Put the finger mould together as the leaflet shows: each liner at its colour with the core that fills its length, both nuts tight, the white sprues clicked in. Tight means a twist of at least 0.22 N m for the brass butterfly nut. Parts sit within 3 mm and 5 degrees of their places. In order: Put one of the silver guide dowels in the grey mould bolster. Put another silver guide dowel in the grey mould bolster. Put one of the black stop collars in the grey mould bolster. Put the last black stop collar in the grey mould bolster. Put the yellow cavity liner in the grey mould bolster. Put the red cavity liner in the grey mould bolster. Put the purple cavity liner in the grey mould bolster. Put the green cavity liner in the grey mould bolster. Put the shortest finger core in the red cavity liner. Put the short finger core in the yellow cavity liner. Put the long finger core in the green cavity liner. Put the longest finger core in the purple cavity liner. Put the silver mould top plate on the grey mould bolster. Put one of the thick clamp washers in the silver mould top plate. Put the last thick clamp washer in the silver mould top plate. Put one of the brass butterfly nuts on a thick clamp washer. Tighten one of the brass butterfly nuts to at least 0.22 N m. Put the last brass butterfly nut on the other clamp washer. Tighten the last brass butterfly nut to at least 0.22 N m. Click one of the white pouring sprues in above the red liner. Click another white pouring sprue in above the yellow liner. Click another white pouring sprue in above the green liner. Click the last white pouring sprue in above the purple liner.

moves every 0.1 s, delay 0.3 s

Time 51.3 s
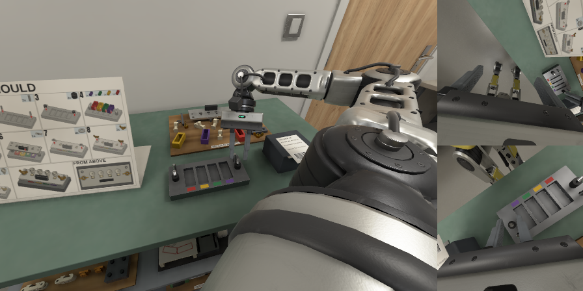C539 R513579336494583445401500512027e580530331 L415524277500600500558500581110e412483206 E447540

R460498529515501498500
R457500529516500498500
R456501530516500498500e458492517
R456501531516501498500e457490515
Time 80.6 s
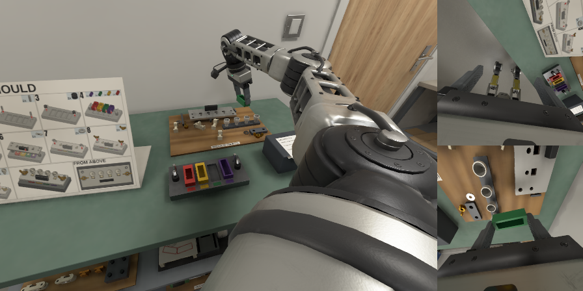C539 R523572413528596510466500594067e548527347 L415524277500600500558500581110e412483206 E447540

R496500484499518500500
R495499484499518500500
R494500484500519500500
R494500484500519500500
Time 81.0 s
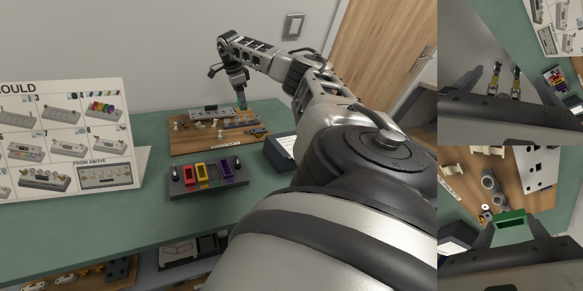C539 R522572407529596503490500600067e548527347 L415524277500600500558500581110e412483206 E447540

R495499485500518500500
R495500485500518500500
R494500484499519500500
R495500485500519500500
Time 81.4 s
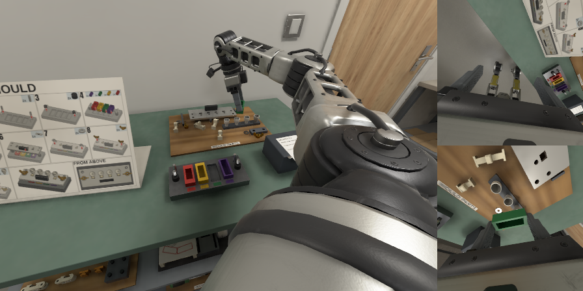C539 R519572400529596495519500598067e549528347 L415524277500600500558500581110e412483206 E447540

R495500485500518500500
R495500485500518500500
R495500486500519500500
R495500485499519500500
